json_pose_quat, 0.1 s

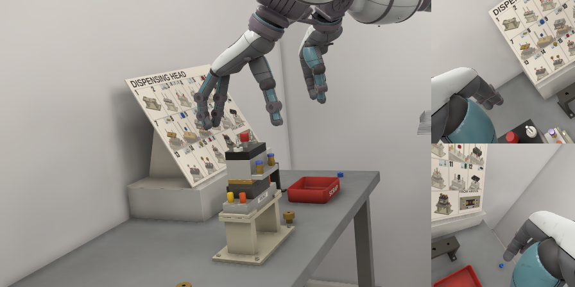R 793 -31 261, -1 -1 -100, 64 -77 0, 40, tips 21 17 153, 21 99 154, 9 54 93. L 789 283 259, 1 0 -100, -99 -17 -1, 115, tips 21 9 153, 30 -125 155, 6 -129 154. Camera 199 1113 404, 61 -77 -18, -79 -60 -11
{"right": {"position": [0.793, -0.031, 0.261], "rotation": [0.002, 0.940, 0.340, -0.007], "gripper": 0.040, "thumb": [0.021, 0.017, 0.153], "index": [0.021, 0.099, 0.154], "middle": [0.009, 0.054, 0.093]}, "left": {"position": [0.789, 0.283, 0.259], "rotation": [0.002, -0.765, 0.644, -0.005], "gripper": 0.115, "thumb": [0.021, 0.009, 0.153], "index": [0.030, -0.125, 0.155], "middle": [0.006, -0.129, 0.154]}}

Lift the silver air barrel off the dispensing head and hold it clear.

{"right": {"position": [0.793, -0.031, 0.260], "middle": [0.009, 0.055, 0.092]}, "left": {"position": [0.790, 0.282, 0.229], "rotation": [0.001, -0.765, 0.645, -0.005], "gripper": 0.097, "thumb": [0.021, -0.003, 0.153], "index": [0.030, -0.117, 0.155], "middle": [0.006, -0.119, 0.154]}}
